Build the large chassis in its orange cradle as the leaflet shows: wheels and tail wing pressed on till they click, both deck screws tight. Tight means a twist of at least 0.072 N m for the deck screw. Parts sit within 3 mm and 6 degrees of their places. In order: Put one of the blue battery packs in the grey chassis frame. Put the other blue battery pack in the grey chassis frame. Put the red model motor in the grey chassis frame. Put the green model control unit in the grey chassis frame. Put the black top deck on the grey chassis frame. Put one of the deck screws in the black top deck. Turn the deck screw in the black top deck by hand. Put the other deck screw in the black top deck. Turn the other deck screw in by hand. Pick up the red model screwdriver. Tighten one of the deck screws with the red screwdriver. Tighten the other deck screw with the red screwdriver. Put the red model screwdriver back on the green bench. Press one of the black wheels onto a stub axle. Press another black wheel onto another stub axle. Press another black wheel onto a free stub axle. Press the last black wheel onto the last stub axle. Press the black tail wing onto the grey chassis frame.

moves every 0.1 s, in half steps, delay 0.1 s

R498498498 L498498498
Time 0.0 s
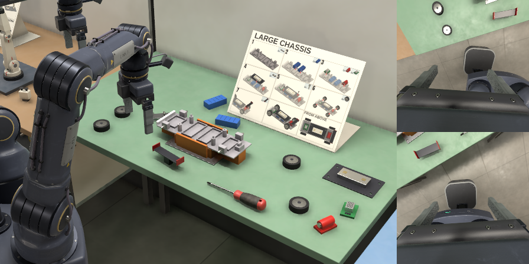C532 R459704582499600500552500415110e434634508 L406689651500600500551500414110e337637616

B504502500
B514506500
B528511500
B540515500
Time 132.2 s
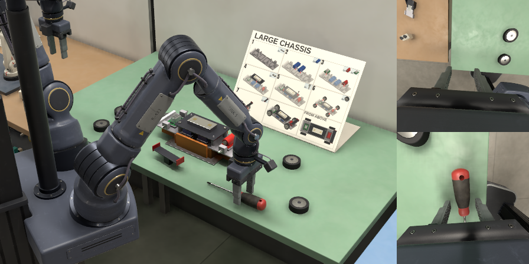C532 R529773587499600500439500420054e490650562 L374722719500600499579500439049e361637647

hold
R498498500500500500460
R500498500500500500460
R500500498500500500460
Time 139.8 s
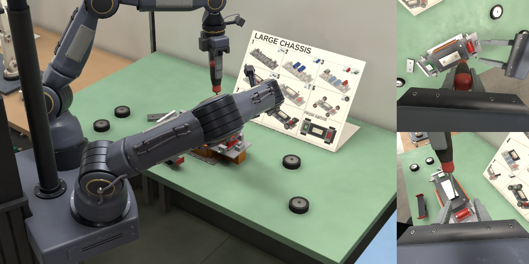C532 R522731641463562569588501547048e510672534 L513709653502600493542493410029e436648643

R496498502 L516534496508494504500
L500526502
L496510502500500500500
hold
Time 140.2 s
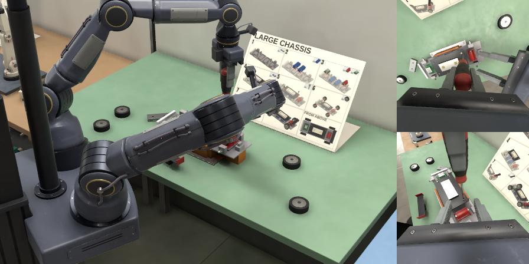C532 R522731641463562569588500547048e510671534 L517714652499600500547501412029e439651641

hold
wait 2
R496498502 L494498504
R496498504
L494498504
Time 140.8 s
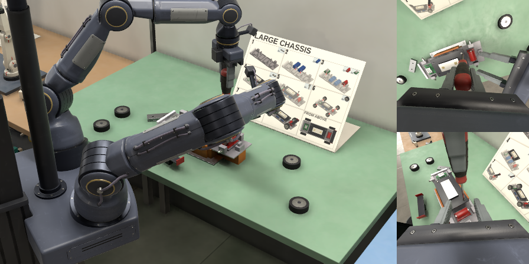C532 R522731641463562569589500547048e510671534 L517715653499600500547500412029e439650641

hold
R496498500
hold
L496500500500520500500
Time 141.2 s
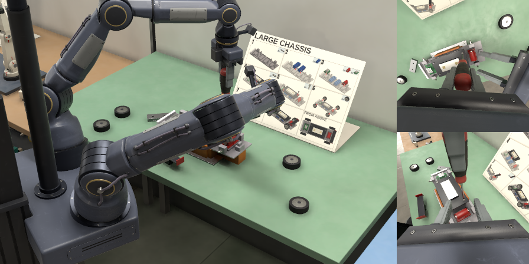C532 R522731642463562569589500547048e510671534 L516715653499600500547500412029e439650641

L494502502500558500500
L494500502500584498500
L494498502500592498500
L496498502500594500500
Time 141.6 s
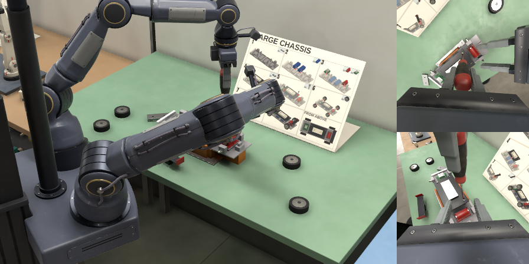C532 R522730642463562569589500547048e510671534 L516715654500600500495500400029e438650645

L496498500500594500500
L496498500500570500500
L496498500500534498500
hold
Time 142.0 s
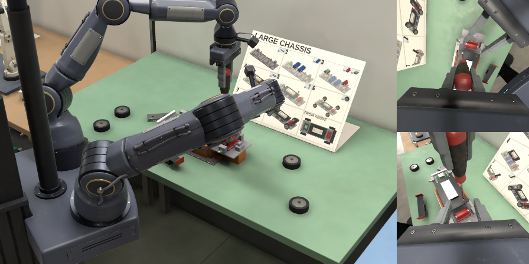C532 R522731642463562569589500547048e510671534 L516715654500600500447501415029e437650648

L498498500500500500500
hold
L498498500500500500500
L496500500
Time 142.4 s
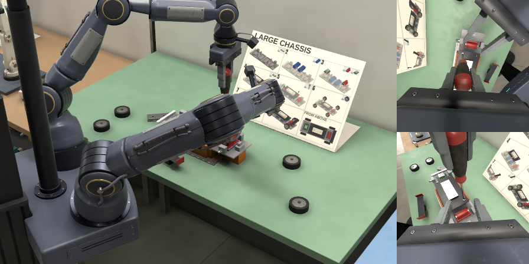C532 R522731642463562569589500547048e510671534 L516715654500600500447501415029e437650648

L496502500
L498506500
L498508500
L496506500500504500500
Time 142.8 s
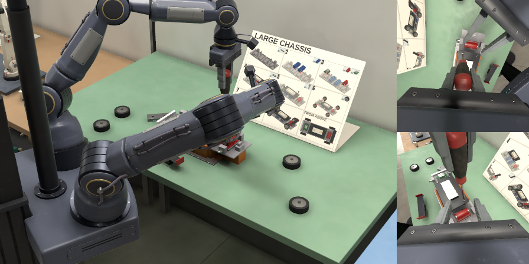C532 R522730642463562569589500547048e510671534 L516716653500600500447501415029e437650648

L496504500500508500500
L496506502500526500500
L496504502500550500500
L496504502500566500500e502506508
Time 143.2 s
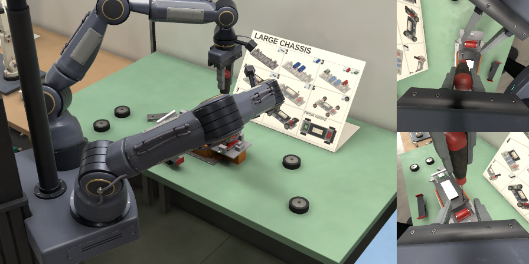C532 R522730642463562569589500547048e510671534 L516717654500600501435501424029e437650649

L496504502500572500500
L496506502500574500500
L496506502500572500500
L498506502500572500500
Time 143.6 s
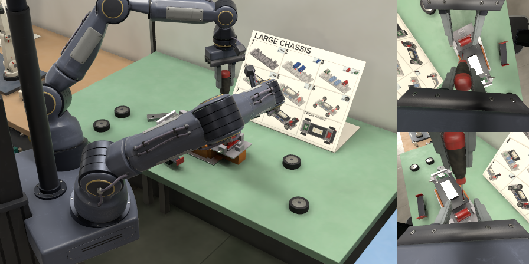C532 R522730642463562569589500547048e510672534 L516717654501600500406501467029e437651651

L496506502500574500500
L496506500500562500500
L496506500500532500500
hold
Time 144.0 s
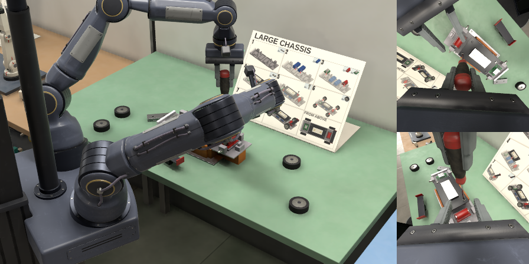C532 R522730642463562569589500547048e510672534 L516717654501600500400501510029e436652655

hold
L498502500500494502500
L498498500500486502500
L496488500500488500500
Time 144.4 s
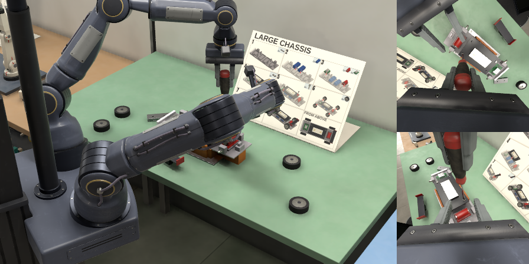C532 R522731642463562569589500547048e510672534 L516717654501600500400501508029e437652655

L494478500
hold
L496492500
hold
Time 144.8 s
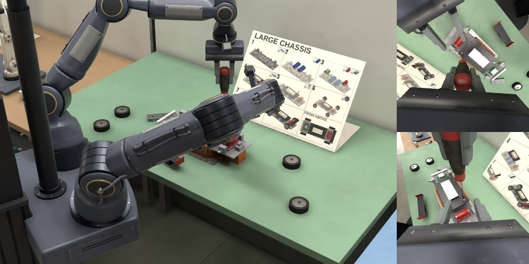C532 R522730642463562569589500547048e509671534 L516714654501600500400501504029e436651654

L498498500
R492498500 L496494500500496500500
R468498506 L486482502500482500500
R440498514 L472470506500466500500
R412498520 L456474510500444500500
R396498524 L446486512500428500500
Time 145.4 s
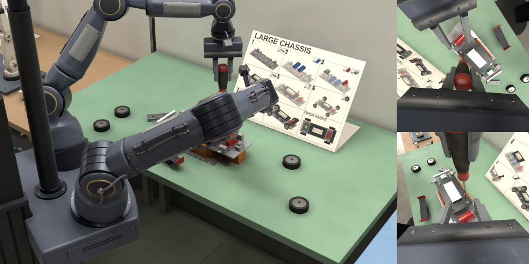C532 R516731643463562569589500547048e508670534 L513711654501600500400501491029e434649654

R394498526 L440494514500418500500
R400498524 L436498516500414500500
R416498520 L434498514500412500500
R434498514 L434498514500410500500
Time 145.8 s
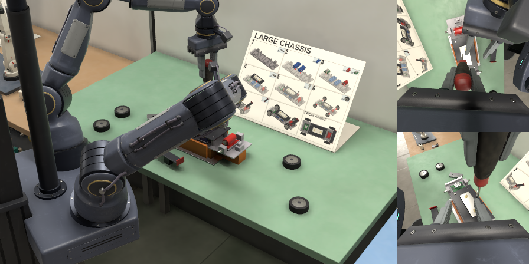C532 R494730648464562569589500546048e504664536 L501709657501600501422501437029e422642653

R464498506 L436498514500412500500
R488500502 L438500512500416500500e452480488
L446502510498424502500
L454508508500434500500
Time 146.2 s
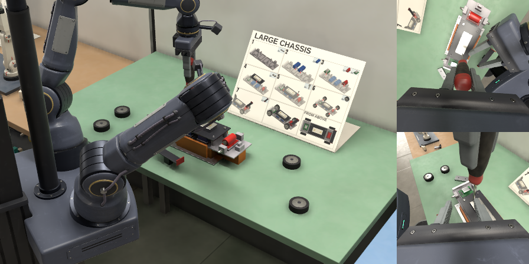C532 R485730650463562569589500546048e503661538 L486709660500600501484501401029e408636651

L466522506500454500500
R498498498 L478530504500474500500
L488522502500488502500
L494506500500496500500
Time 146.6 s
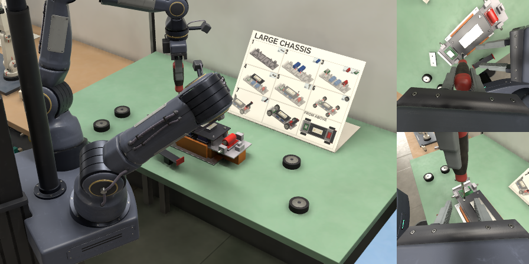C532 R485730650463562569589500547048e503661538 L480714662500600501513501401029e404635651

hold
hold
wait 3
L500500498
hold
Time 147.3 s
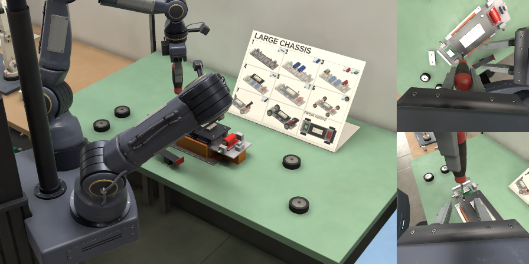C532 R485730650463562569589500547048e503661538 L480715662500600501515501401029e404635651

hold
hold
L498500500
L498504502
L498508502
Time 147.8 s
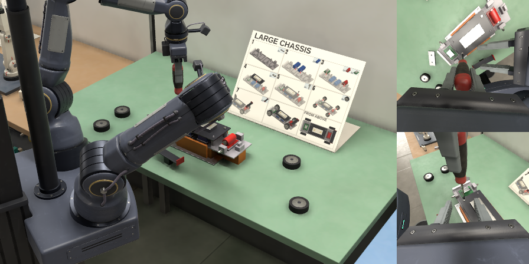C532 R485730650463562569589500547048e503661538 L480715662500600501515501401029e405636651

L498508500
L498506498500506500500
L498506500500516500500
L498506500500538500500
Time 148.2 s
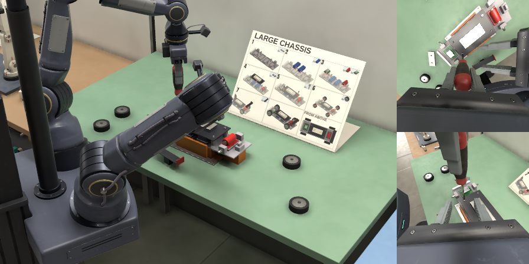C532 R485730650463562569589500547048e503661538 L480716662500600501513501401029e405636651

L498506500500560500500
L498506500500570498500
L496506500500574498500
L496506500500574498500
